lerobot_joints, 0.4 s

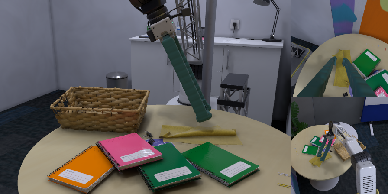R joints -96 37 71 25 81 76, -202 890 818, -41 -17 -90, -26 96 -6, 35. Torso joints 136. Camera -399 1765 1146, 39 -87 -31, -91 -41 0
{"j1.pos": -95.6, "j2.pos": 36.5, "j3.pos": 71.1, "j4.pos": 25.5, "j5.pos": 81.3, "j6.pos": 75.5, "grip.pos": 18, "t1.pos": 135.9}

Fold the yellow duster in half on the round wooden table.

{"j1.pos": -94.8, "j2.pos": 31.4, "j3.pos": 87.3, "j4.pos": 36.8, "j5.pos": 69.5, "j6.pos": 65.1, "grip.pos": 18, "t1.pos": 135.8}
